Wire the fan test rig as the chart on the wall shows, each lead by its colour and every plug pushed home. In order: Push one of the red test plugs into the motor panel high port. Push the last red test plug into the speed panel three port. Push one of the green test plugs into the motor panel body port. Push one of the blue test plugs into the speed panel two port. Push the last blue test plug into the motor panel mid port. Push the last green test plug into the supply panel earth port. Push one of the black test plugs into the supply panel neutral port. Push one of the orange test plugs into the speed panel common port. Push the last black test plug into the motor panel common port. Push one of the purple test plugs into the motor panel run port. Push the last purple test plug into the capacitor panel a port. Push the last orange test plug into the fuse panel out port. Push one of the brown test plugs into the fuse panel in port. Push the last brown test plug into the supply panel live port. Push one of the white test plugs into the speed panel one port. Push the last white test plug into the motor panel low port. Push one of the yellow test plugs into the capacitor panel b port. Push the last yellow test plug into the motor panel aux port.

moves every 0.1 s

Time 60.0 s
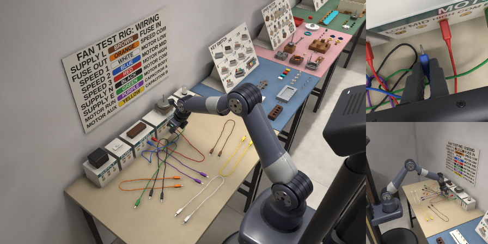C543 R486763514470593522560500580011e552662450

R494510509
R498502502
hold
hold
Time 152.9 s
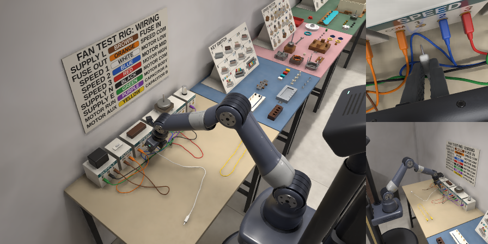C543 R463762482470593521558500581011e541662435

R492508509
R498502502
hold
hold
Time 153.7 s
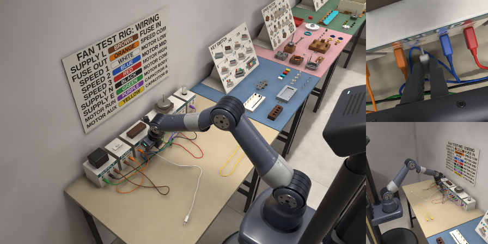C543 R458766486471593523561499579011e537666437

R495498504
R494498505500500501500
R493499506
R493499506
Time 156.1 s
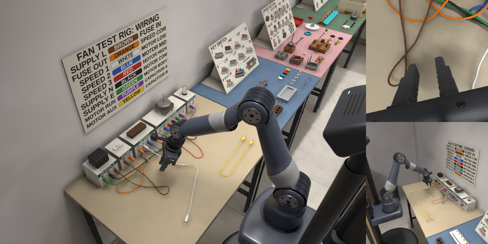C543 R478755447463593493481499598026e557646422

R535502435499458500500
R536502435499458499500
R537502437500459499500
R537506438500459500500
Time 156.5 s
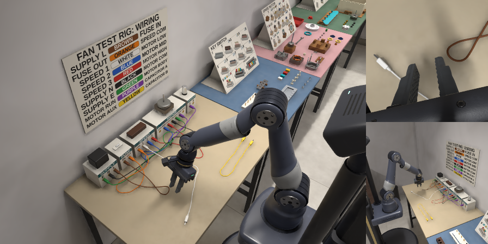C543 R493756420474593474428499569026e564642415

R534512443499461500500
R524521460499470499500
R514525479499482499500
R506517492499492500500
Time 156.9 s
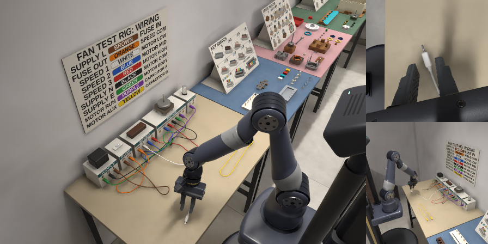C543 R503764402488593465405500532026e561643411

hold
hold
hold
R500510500
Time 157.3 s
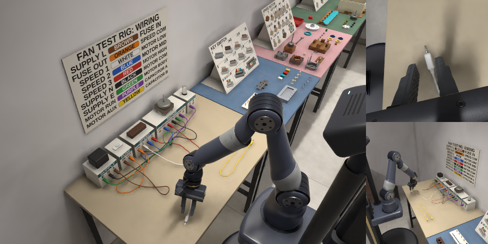C543 R504766402488593464405500530026e560643411

R499521499
R498524499
R498520500
R500511500
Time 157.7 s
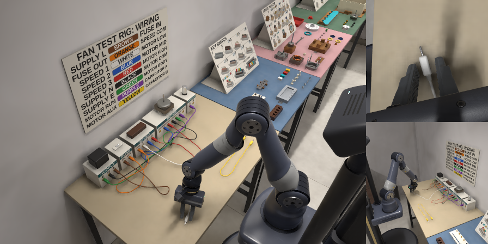C543 R503776401489593464405500530026e551648413

hold
R501499500
hold
R500499501500499500474
hold
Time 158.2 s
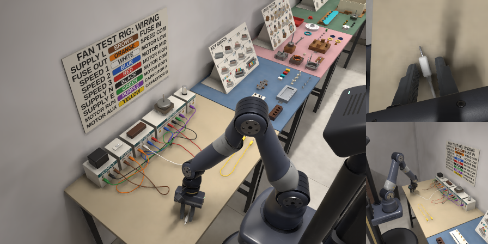C543 R503776401489593464404500530026e551648413

R501499500500500500500
hold
hold
hold
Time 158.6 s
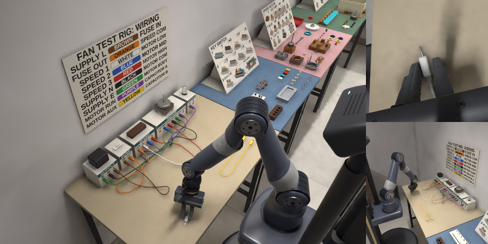C543 R503776401489593464404500530019e551648413

hold
hold
R501498501
R501486502
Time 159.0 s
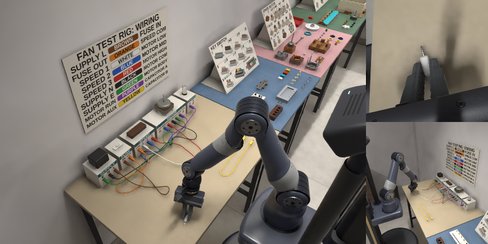C543 R503775401489593464404500530011e551648413

R500473504
R499470508
R498475510
R498484508
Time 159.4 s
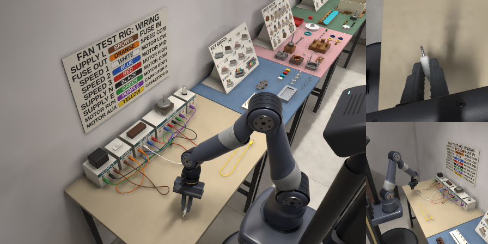C543 R502763405489593464405500530011e559644412

hold
hold
R500500500
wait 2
R497495515500507500500
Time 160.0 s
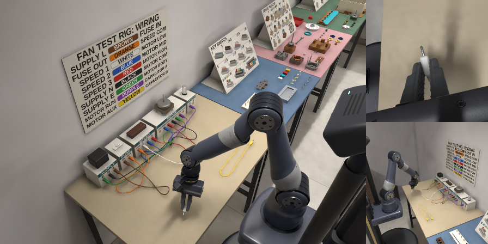C543 R502763405489593464404500530011e560643412

R493490532500515500500
R490487549500525500500
R487486561501533500500
R486485565501535500500
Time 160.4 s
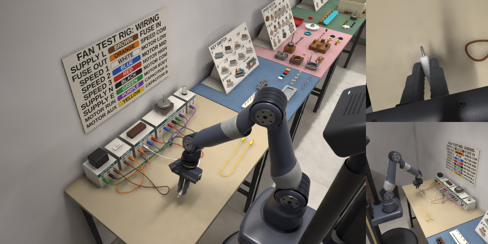C543 R497758424477593470421500561011e564643418

R485484566501536500500
R483485568500537500500
R483487569500537500500
R484490569501536500500
